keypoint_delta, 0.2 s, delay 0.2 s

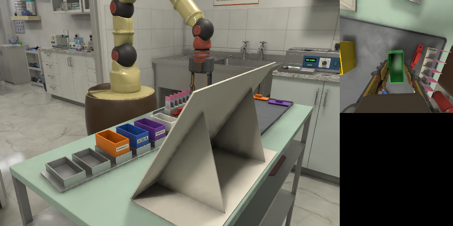R 125 290 1005, 0 100 -1, -91 0 41, 45. Base. Camera 1226, 0 32 95, 100 0 0

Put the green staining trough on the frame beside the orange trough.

R499484497492499503507499497 B500500500
